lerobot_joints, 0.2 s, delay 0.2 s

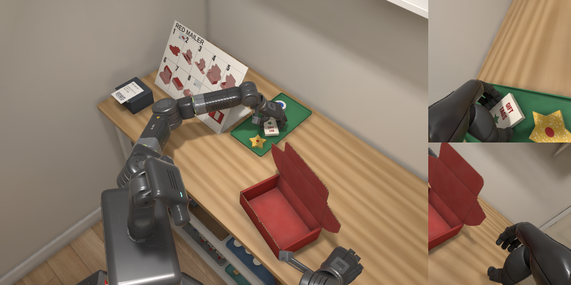R joints 81 49 -35 116 72 -86 24, 513 -181 1031, 20 12 -97, 83 50 23, 44, tips 15 17 124, 21 77 125, 4 76 125, -12 77 121, -27 79 110. L joints 68 65 -48 78 71 -62 -6, 601 481 831, 2 12 -99, -98 20 0, 51, tips 16 -12 125, 21 -77 125, 4 -77 126, -12 -75 121, -27 -73 109. Torso joints 181. Base. Camera 122 -486 2045, 15 61 -78, 97 -25 -1
{"right_j1.pos": 80.9, "right_j2.pos": 48.8, "right_j3.pos": -35.3, "right_j4.pos": 115.8, "right_j5.pos": 72.1, "right_j6.pos": -86.4, "right_j7.pos": 23.7, "right_grip.pos": 46, "right_thumb_x.pos": 15.1, "right_thumb_y.pos": 17.4, "right_thumb_z.pos": 124.5, "right_index_x.pos": 21.4, "right_index_y.pos": 76.7, "right_index_z.pos": 125.2, "right_middle_x.pos": 3.9, "right_middle_y.pos": 76.1, "right_middle_z.pos": 125.2, "right_ring_x.pos": -12.1, "right_ring_y.pos": 76.7, "right_ring_z.pos": 121.2, "right_little_x.pos": -27.1, "right_little_y.pos": 78.5, "right_little_z.pos": 109.7, "left_j1.pos": 68.4, "left_j2.pos": 64.5, "left_j3.pos": -48.5, "left_j4.pos": 78.0, "left_j5.pos": 71.2, "left_j6.pos": -62.2, "left_j7.pos": -6.1, "left_grip.pos": 53, "left_thumb_x.pos": 15.9, "left_thumb_y.pos": -11.9, "left_thumb_z.pos": 124.6, "left_index_x.pos": 21.1, "left_index_y.pos": -77.4, "left_index_z.pos": 125.4, "left_middle_x.pos": 4.1, "left_middle_y.pos": -77.4, "left_middle_z.pos": 125.5, "left_ring_x.pos": -12.5, "left_ring_y.pos": -75.1, "left_ring_z.pos": 121.2, "left_little_x.pos": -27.4, "left_little_y.pos": -73.1, "left_little_z.pos": 109.1, "t1.pos": 180.6, "forward.pos": 0.0, "left.pos": 0.0, "turn_left.pos": 0.0}

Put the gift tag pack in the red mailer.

{"right_j1.pos": 80.9, "right_j2.pos": 48.9, "right_j3.pos": -35.2, "right_j4.pos": 115.9, "right_j5.pos": 72.1, "right_j6.pos": -86.4, "right_j7.pos": 23.7, "right_grip.pos": 45, "right_thumb_x.pos": 14.7, "right_thumb_y.pos": 18.0, "right_thumb_z.pos": 124.1, "right_index_x.pos": 21.4, "right_index_y.pos": 76.7, "right_index_z.pos": 125.2, "right_middle_x.pos": 3.9, "right_middle_y.pos": 76.2, "right_middle_z.pos": 125.1, "right_ring_x.pos": -12.1, "right_ring_y.pos": 76.7, "right_ring_z.pos": 121.1, "right_little_x.pos": -27.0, "right_little_y.pos": 78.7, "right_little_z.pos": 109.7, "left_j1.pos": 69.7, "left_j2.pos": 67.8, "left_j3.pos": -47.3, "left_j4.pos": 86.5, "left_j5.pos": 71.2, "left_j6.pos": -66.8, "left_j7.pos": -1.5, "left_grip.pos": 37, "left_thumb_x.pos": 15.7, "left_thumb_y.pos": -30.0, "left_thumb_z.pos": 122.4, "left_index_x.pos": 21.0, "left_index_y.pos": -67.6, "left_index_z.pos": 124.2, "left_middle_x.pos": 4.1, "left_middle_y.pos": -69.4, "left_middle_z.pos": 123.5, "left_ring_x.pos": -12.2, "left_ring_y.pos": -73.6, "left_ring_z.pos": 121.7, "left_little_x.pos": -27.4, "left_little_y.pos": -72.9, "left_little_z.pos": 109.0, "t1.pos": 180.6, "forward.pos": 0.1, "left.pos": 0.0, "turn_left.pos": 0.0}
